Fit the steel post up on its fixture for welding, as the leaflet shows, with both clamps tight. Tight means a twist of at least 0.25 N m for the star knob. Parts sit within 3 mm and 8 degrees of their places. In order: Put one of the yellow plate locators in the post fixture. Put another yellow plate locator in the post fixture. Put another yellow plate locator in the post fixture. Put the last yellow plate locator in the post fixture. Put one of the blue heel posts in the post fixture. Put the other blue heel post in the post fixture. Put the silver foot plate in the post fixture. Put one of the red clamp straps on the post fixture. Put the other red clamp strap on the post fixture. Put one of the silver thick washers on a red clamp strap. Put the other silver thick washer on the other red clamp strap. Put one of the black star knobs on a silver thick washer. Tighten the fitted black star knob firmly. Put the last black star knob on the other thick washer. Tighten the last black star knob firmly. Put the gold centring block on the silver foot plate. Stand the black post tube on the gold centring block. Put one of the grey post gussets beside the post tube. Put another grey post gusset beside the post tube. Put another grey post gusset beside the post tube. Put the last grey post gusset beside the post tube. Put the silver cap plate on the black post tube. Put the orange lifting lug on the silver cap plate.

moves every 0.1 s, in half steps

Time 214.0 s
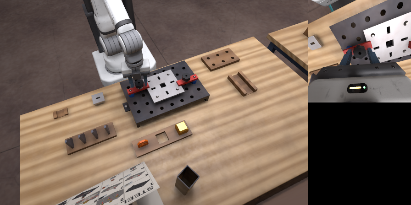C556 R477660382500600501598500518049e437557453

R500500500500394500500
R500500500500394500500
R499500502500394500500
R499500502500394500500
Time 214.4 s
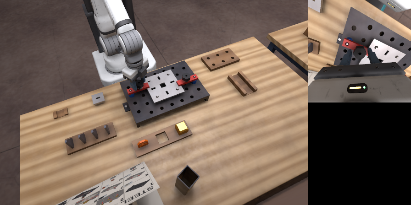C556 R476661383500600501556500583049e437557453

R500500500500396500500
R500500500500396500500
R500500500500394500500
R500500500498394499500
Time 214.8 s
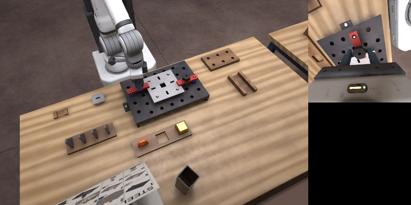C556 R475661382499600500481500598049e438557452

R501500498498394499500
R500500500500394500500
R500500500500396500500
R498500499500396500500
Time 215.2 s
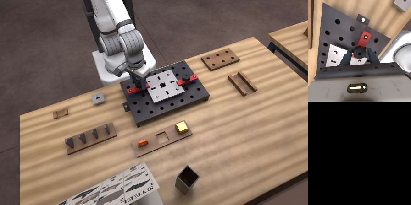C556 R474661381500600500417500556049e438557452

R500498500498394499500
R500498500498394499500
R500498500500394500500
R500500500500418500500
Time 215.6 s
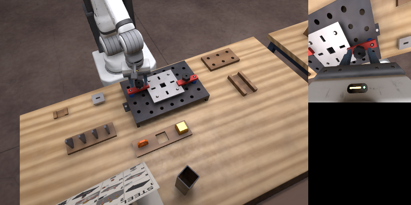C556 R475660380500600499402500482049e437557453

R500500500500460500500
hold
hold
R500500500500502500486
hold
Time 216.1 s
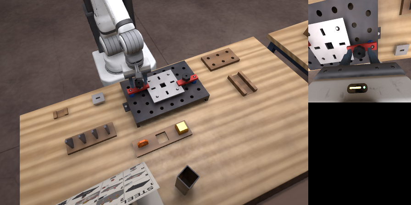C556 R475660380501600499404500473049e437557453

hold
hold
hold
hold
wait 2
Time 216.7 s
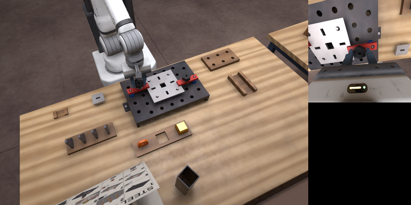C556 R475661380501600499404501473039e437557453

R498500499500542500500
R498500499500586500500
R498500499500606500500
R498500499500608500500
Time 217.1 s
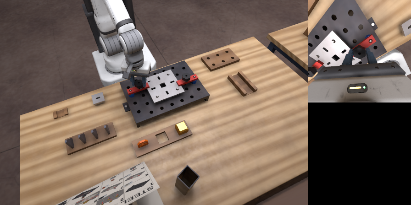C556 R474661381500600499405501532039e437557453

R498500499500606500500
R498500499500606500500
R498500499500608500500
R498500499500608500500
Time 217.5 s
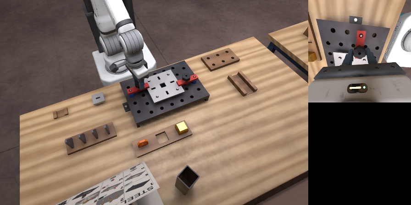C556 R475661382500600499456500590039e437557453

R498500499500608500500
R498500499500606500500
R498500499500606500500
R500500500500608500500
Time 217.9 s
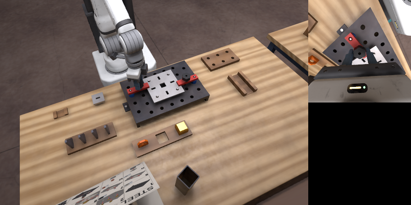C556 R476661383499600500532500595039e437557453

R500500500500608500500
R500500500500606500500
R500500500500606500500
R500500500501606498500
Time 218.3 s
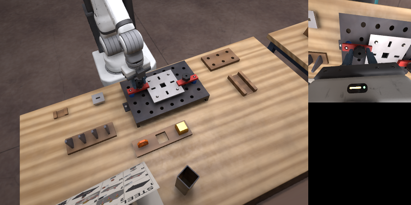C556 R477661382499600500590500543039e437557453

R500500500501606498500
R500500500501606498500
R500500500501606498500
R500502500501606498500
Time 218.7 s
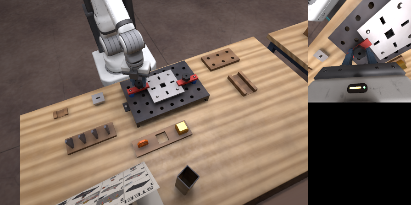C556 R478661381500600501594500467039e437557453

R500502500500606500500
R501502498500606500500
R500502500500604500500
R500502500500604500500
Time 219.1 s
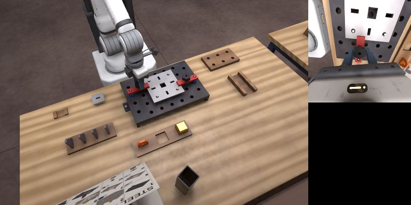C556 R477661380501600501543500410039e437557453

R500502500500606500500
R500502500500606500500
R500502500500606500500
R500502500500606500500
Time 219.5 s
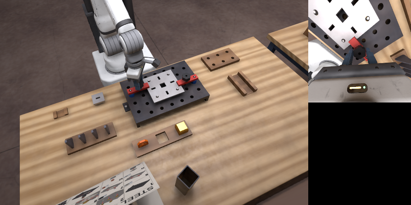C556 R476661379501600500466500406039e437557453

R500502500500606500500
R500502500500598500500
R500502500500562500500
hold
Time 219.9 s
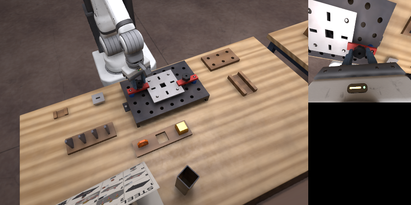C556 R475661380501600500421500439039e437557453

hold
R500502500500500500500
hold
R500502500500500500515
R500502500500498500510
hold
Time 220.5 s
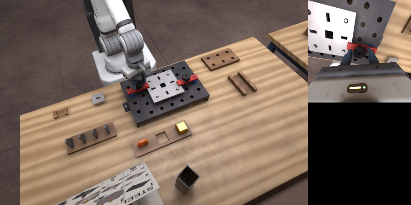C556 R475661380501600500421500439051e437557453

hold
R500498500500494500500
R500498500500458500500
R498498499500416500500
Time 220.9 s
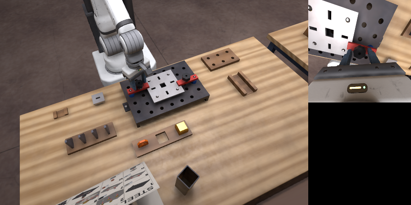C556 R475661380501600500429500429049e437557453

R498500499500398500500
R500500500500396500500
R500500500500394500500
R500500500500394500500
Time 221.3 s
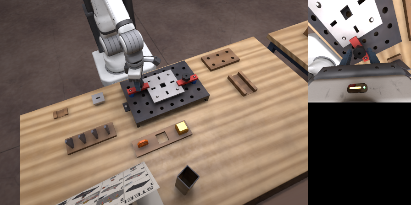C556 R476661379501600500499500400049e437557453

R500500500500394500500
R500500500501394498500
R500500500501394498500
R500500500500396500500
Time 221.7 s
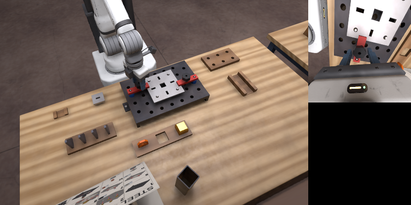C556 R477661380501600501570500429049e437557453

R500498500500396500500
R500498500500394500500
R500500500500394500500
R499500502500394500500
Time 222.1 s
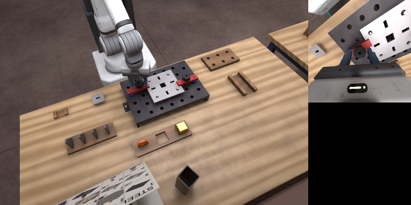C556 R477661381500600501600500499049e437557453

R500500500500394500500
R500500500500396500500
R500500500500396500500
R499500502500394500500
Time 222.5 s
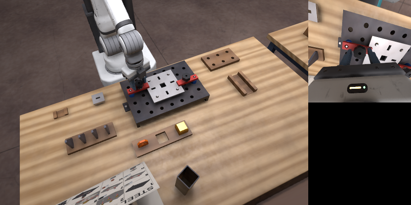C556 R477661382499600501571500570049e438557452

R500500500500394500500
R500500500500394500500
R500500500498394499500
R500500500498396499500
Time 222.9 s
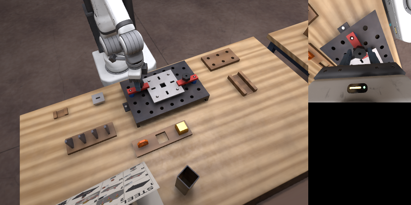C556 R475661382499600500500500600049e437557452

R500500500500396500500
R500500500500394500500
R500500500500394500500
R500500500500396500500
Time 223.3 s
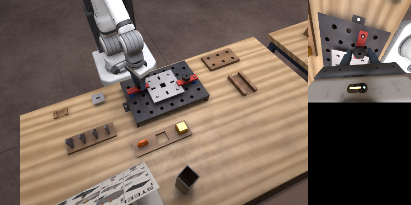C556 R474661382500600499429500571049e437557452

R501500498500396500500
R500500500500394500500
R500500500500394500500
R500500500500402500500
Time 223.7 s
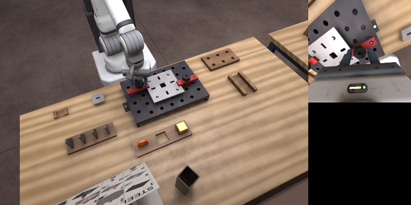C556 R475661380500600499400500500049e438557452

R500500500500438500500
hold
hold
R500498500500500500486
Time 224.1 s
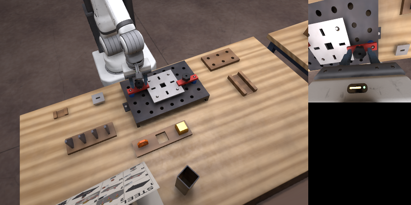C556 R475661380500600499404500473049e438557452

hold
hold
hold
hold
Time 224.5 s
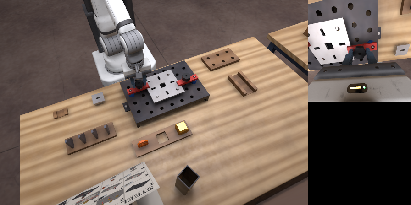C556 R475661380500600499404500473039e437557452

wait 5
R498502499
hold
hold
R497502500500544500500
R497502500500588500500
R497502500500604500500
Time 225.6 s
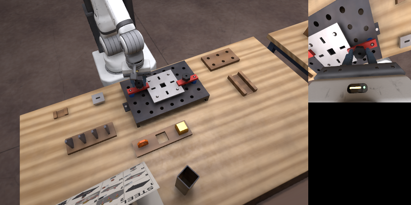C556 R475661381500600499400500504039e437557452

R500502500500606500500
R500502500500608500500
R500502500500608500500
R500502500500606500500
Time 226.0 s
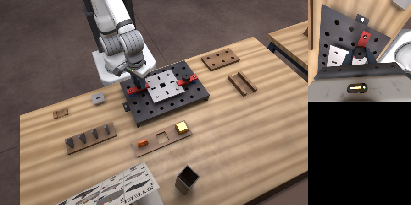C556 R475661382500600500432500573039e438557452

R500502500500606500500
R500502500500606500500
R500502500500608500500
R500502500500608500500
